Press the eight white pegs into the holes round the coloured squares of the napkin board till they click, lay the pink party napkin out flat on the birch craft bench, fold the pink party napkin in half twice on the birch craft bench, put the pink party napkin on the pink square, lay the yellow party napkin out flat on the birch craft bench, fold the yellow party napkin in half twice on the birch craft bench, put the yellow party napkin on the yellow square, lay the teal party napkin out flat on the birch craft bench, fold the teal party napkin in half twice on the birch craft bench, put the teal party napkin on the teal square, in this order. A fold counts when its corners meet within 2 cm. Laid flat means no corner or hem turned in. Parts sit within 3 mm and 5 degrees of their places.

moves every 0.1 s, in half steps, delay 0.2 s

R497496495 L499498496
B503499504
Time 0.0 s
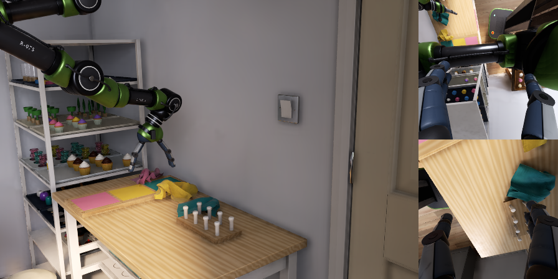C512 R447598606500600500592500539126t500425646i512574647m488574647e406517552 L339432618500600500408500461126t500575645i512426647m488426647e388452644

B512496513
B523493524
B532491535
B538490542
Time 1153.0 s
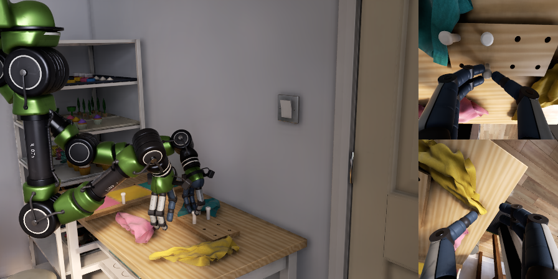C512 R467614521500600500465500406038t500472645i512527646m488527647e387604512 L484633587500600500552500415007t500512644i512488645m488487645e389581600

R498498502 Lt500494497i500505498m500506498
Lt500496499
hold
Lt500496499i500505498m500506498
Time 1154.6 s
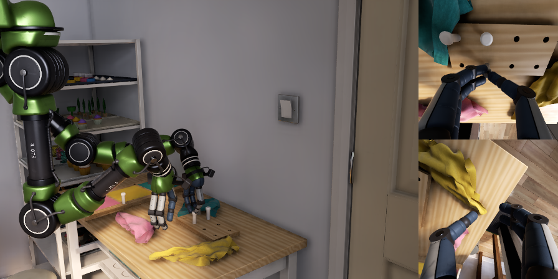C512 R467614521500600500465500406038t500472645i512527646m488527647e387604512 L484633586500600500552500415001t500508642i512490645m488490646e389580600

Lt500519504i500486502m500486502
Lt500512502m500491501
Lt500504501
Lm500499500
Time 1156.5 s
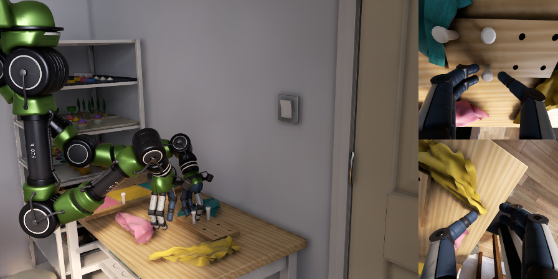C512 R467614521500600500465500406038t500472645i512527646m488527647e387604512 L483637586500600500552500415032t500525646i512476646m488476646e387582600

L498498502t500494500i500504500m500505500
Lt500495500i500504500m500505500
Lt500495500i500504500m500505500
Lt500494500i500504500m500505500
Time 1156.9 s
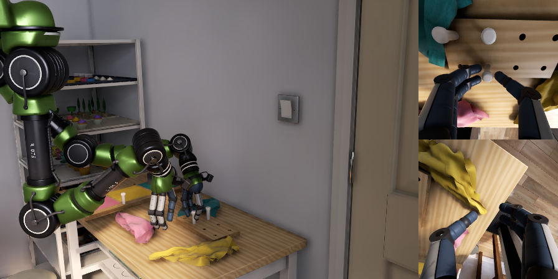C512 R467614521500600500465500406038t500472645i512527646m488527647e387604512 L483637586500600500552500415020t500519646i512481646m488481646e387582600

Lt500495500i500504500m500505500
Lt500494500i500504500m500505500
Lt500494500i500504500m500505500
Lt500499500i500502500m500505500
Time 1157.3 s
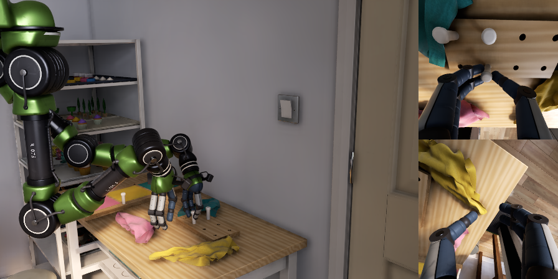C512 R467614521500600500465500406038t500472645i512527646m488527647e387604512 L483637587500600500552500415009t500512646i512485646m488487647e387582600

Li500499500m500505500
Lm500505500
Lt500495498i500503499m500501499
Lt500492497i500506498m500502498
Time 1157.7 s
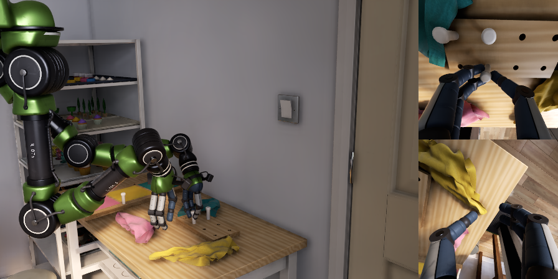C512 R467614521500600500465500406038t500472645i512527646m488527647e387604512 L483637587500600500552500415005t500511646i512485647m488492647e387582600

hold
Lt500496499i500505499
Lt500496499
Lt500495498i500506498
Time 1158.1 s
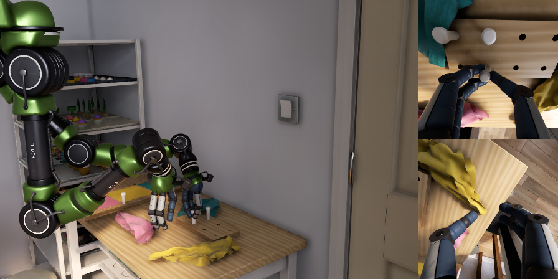C512 R467614521500600500465500406038t500472645i512527646m488527647e387604512 L483637587500600500552500415002t500509645i512485647m488494646e387582600

Lt500494497i500507497m500502499
hold
hold
Lt500495498i500507498
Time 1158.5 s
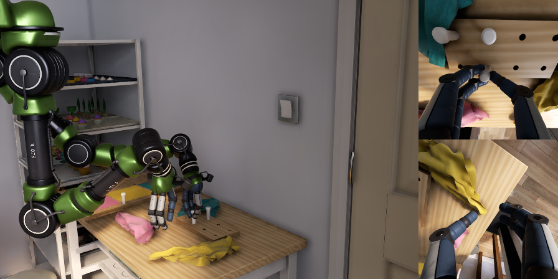C512 R467614521500600500465500406038t500472645i512527646m488527647e387604512 L483637587500600500552500415001t500508645i512486647m488494645e387582600

hold
L496496501i500508497
L498488500t500494498
L498478500
L498466500
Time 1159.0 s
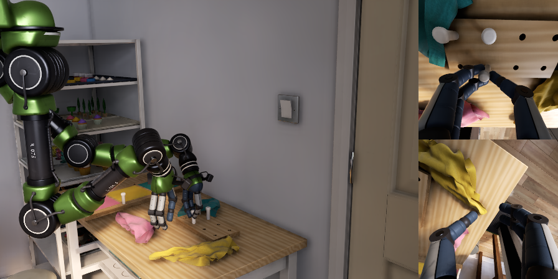C512 R467614521500600500465500406038t500472645i512527646m488527647e387604512 L483637587500600500552500415001t500508645i512486647m488494645e387582600

L498460500i500508497m500502500
L496462499
L496468501i500509497
L496480501t500494497
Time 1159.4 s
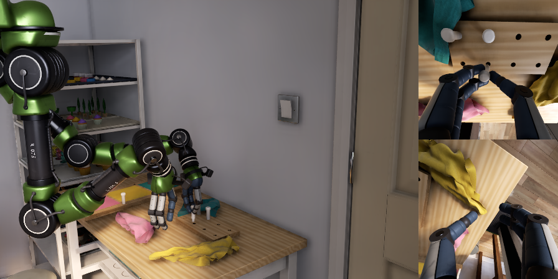C512 R467614521500600500465500406038t500472645i512527646m488527647e387604512 L483632586500600500552500415000t500508645i512486647m488495645e388582600

hold
Lt500493497
Li500510496
L498498500
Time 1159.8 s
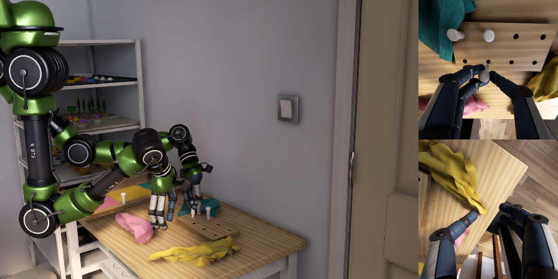C512 R467614521500600500465500406038t500472645i512527646m488527647e387604512 L483629586500600500552500415000t500507645i512486647m488495645e388581600

hold
L498488502
L498468502
L492450511500498500500
L479438524500496500500
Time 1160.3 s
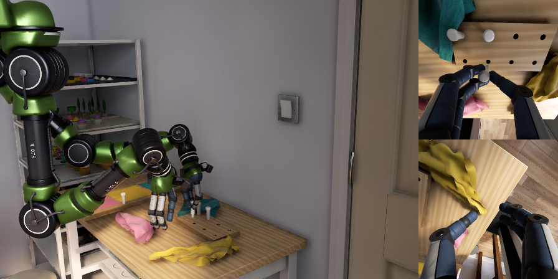C512 R467614521500600500465500406038t500472645i512527646m488527647e387604512 L483628586500600500552500415000t500507645i512486646m488495645e388581600

L463446544500492500500
L448464559498490500500
L439484570500488500500
L436494577500486500500
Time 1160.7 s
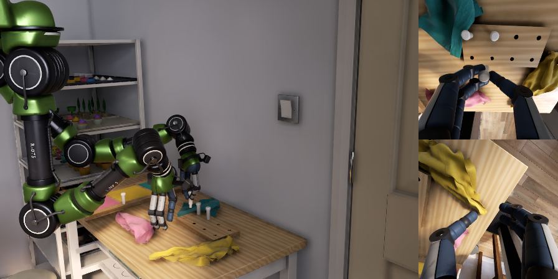C512 R467614521500600500465500406038t500472645i512527646m488527647e387604512 L481620590500600500554500416000t500507645i512486646m488495645e386582602

L437498579500486500500
L437498581500486502500
L437498583500486502500
L434498585500486500500
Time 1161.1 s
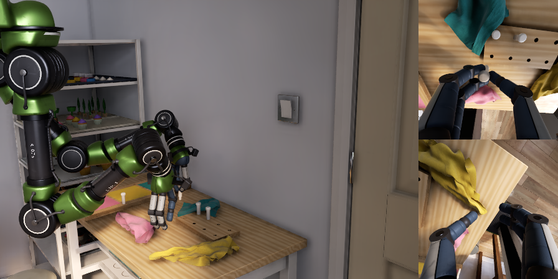C512 R467614521500600500465500406038t500472645i512527646m488527647e387604512 L471618602501600500560500420000t500507645i512487646m488495645e378588606

L432500584500486500500
L433500582500486500500
L433500581500484500500
L432498578502484502500
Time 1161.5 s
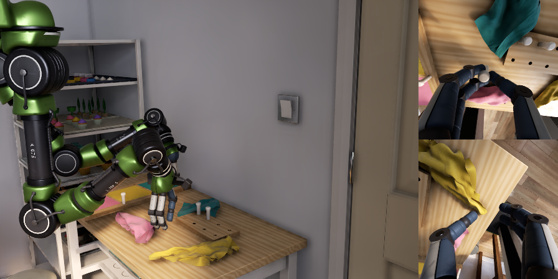C512 R467614521500600500465500406038t500472645i512527646m488527647e387604512 L460618616501600499567499425000t500507644i512487646m488495645e369593610

L432498576502486502500
L436496577500486500500
L437498579500486500500
L437496579500486500500
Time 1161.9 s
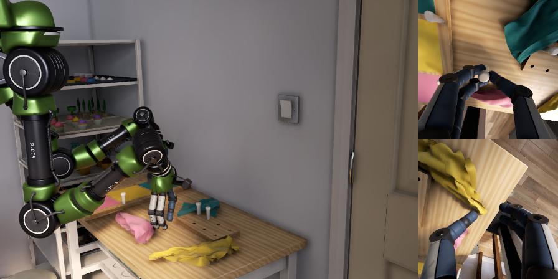C512 R467614521500600500465500406038t500472645i512527646m488527647e387604512 L449618629500600500573499432000t500506644i512487646m488495645e362596613

L437498581502486502500
L441500582502486500500
L444502585502486500500
L450504588504488501500
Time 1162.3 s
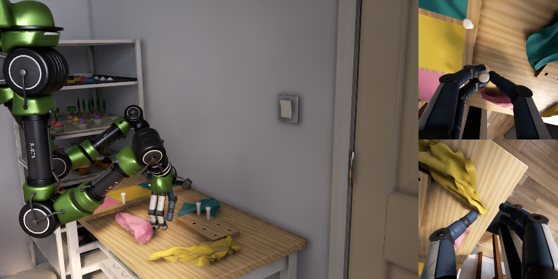C512 R466614521500600500465500406038t500472645i512527646m488527647e387604512 L438617643501600499578499438000t500506644i512487646m488495645e356598616

L455504593508488502500
L459504596510488502500
L459506596510490502500
L461508594510490500500
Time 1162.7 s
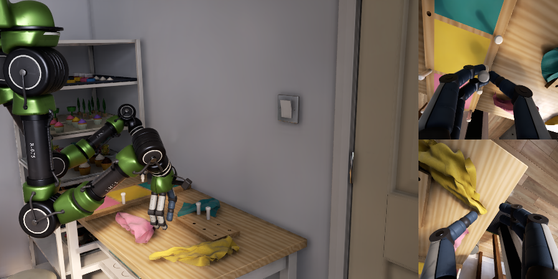C512 R466614521500600500465500406038t500472645i512527646m488527647e387604512 L430618657500600501583500444000t500506644i512487646m488495645e353598619

L461508592510490500500
L462506590510490500500
L462506588510488502500
L462510590508488502500
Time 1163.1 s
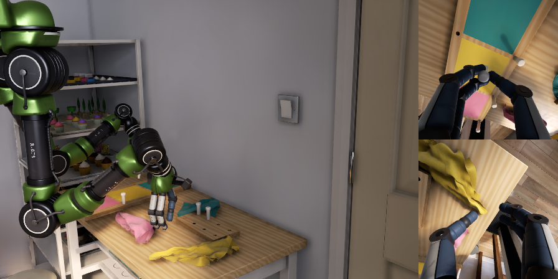C512 R466614521500600500465500406038t500472645i512527646m488527647e387604512 L423619674500600506586503449000t500506644i512487646m488495645e351597624

L465520585508490500500
L469536573508492500500t500495498i500510496
L477550553
L486552528504496501500t500496499i500509497m500501500
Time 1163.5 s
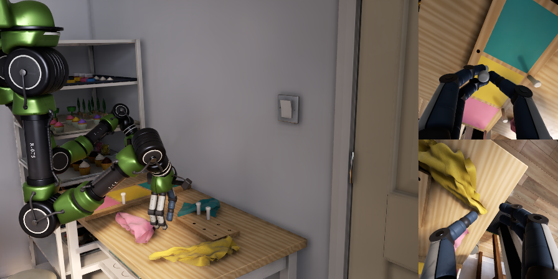C512 R466614521500600500465500406038t500472645i512527646m488527647e387604512 L417621689499599511589506455000t500506644i512487646m488495645e351596629

L494542511t500497499i500507497m500499500
hold
hold
hold
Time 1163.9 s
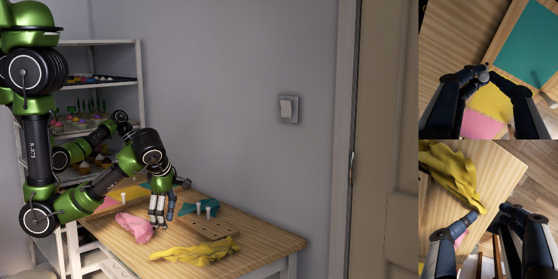C512 R466614521500600500465500406038t500472645i512527646m488527647e387604512 L414630696498599513590507458000t500507645i512487646m488495646e349596630

hold
hold
hold
hold
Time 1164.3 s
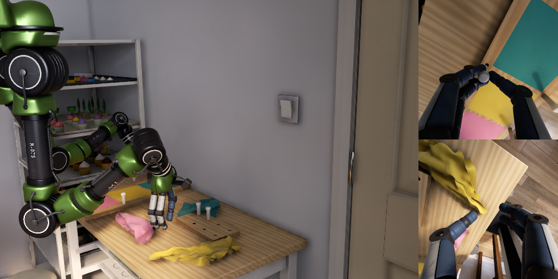C512 R466614521500600500465500406038t500472645i512527646m488527647e387604512 L414631696498599513590508458000t500507645i512488646m488494645e349596629

L500498498
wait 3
L498502498500500498500
L498506498
L496510499503502496500
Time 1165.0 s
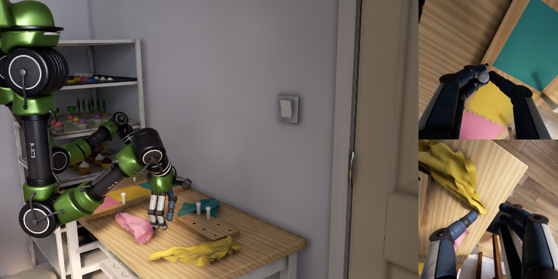C512 R466614521500600500465500406038t500472645i512527646m488527647e387604512 L415631696498599513590508458000t500507645i512488646m488494645e349596629

L496512499503502495500
L496512499
L496508499501500496500
hold
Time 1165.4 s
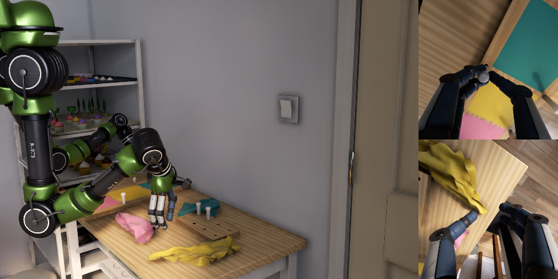C512 R466614521500600500465500406038t500472645i512527646m488527647e387604512 L414632696500599514590506457000t500507645i512488646m488494645e348597628

L498502498500500498500
hold
hold
hold
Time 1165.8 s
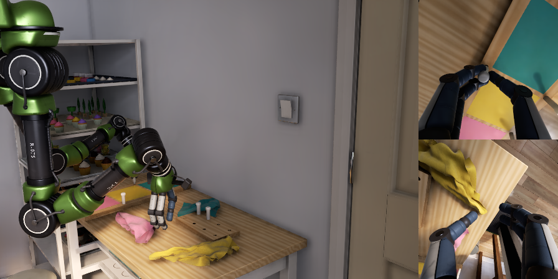C512 R466614521500600500465500406038t500472645i512527646m488527647e387604512 L414634696502599515590505457000t500507645i512488646m488494645e347597627

hold
L498500500
L498504500
L498506500
L498506498
L498506498
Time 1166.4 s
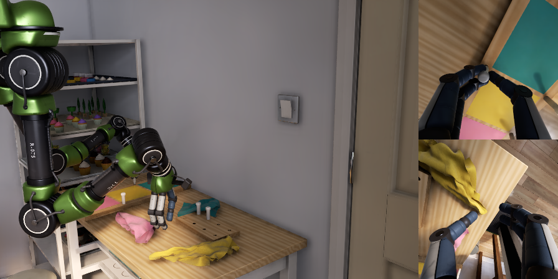C512 R466614521500600500465500406038t500472645i512527646m488527647e387604512 L414634696502599515590505457000t500507645i512488646m488494645e347597627

L498506498
L498506500
L498508500t500496498m500501500
L498498500t500495498i500507498m500502500
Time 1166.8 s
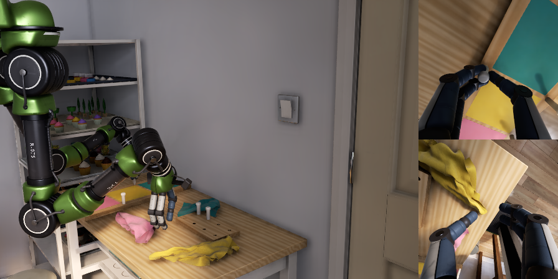C512 R466614521500600500465500406038t500472645i512527646m488527647e387604512 L414635696502599515590505457000t500507645i512488646m488494645e347597627

hold
hold
Li500508497
hold
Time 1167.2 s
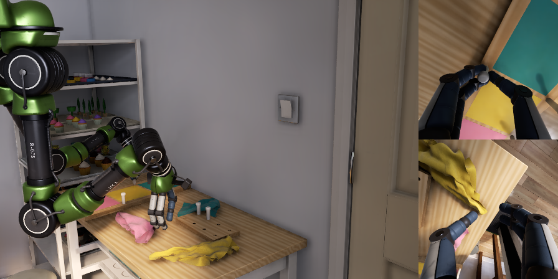C512 R466614521500600500465500406038t500472645i512527646m488527647e387604512 L414635696502599515590505457000t500506645i512488646m488495646e347597627

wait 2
L500500498
L500502498
L500504500
L500506500
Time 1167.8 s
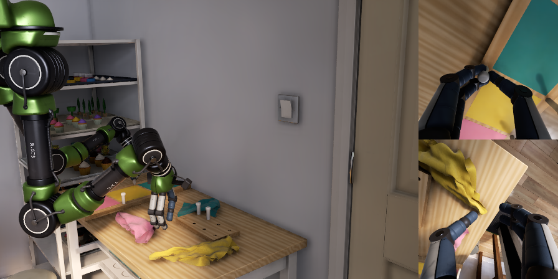C512 R466614521500600500465500406038t500472645i512527646m488527647e387604512 L414635696502599515590505457000t500506645i512488646m488495646e347597627

L500508500
Lt500494498i500508497
L498508498
L498508498
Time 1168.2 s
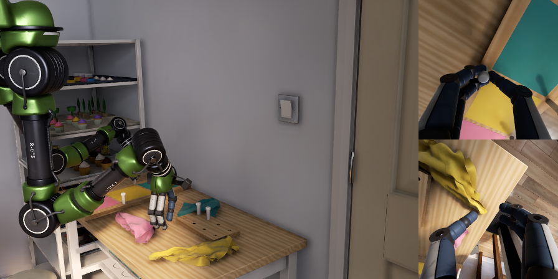C512 R466614521500600500465500406038t500472645i512527646m488527647e387604512 L414636696502599515590505457000t500506645i512488646m488496646e347597627

Lt500493497i500506498m500503498
hold
hold
hold
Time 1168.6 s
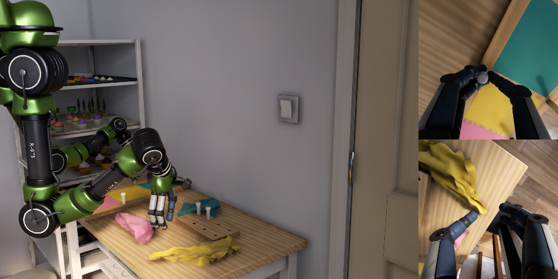C512 R466614521500600500465500406038t500472645i512527646m488527647e387604512 L415636696502599515590505457000t500505644i512489646m488496645e347597627

L496506499
Lt500499499i500503499m500499500
Lt500510501i500495501m500489502
Lt500521502i500487501m500480502
Lt500522502i500486501m500478503
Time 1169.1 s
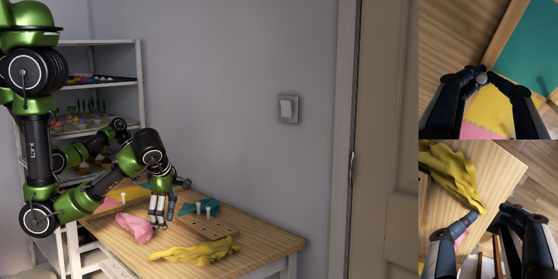C512 R466614521500600500465500406038t500472645i512527646m488527647e387604512 L415637696502599515590505457000t500504644i512489646m488496645e347597627

Lt500515501i500487500m500478502
Li500491500m500481502
Li500497500m500494500
Li500501500m500501500
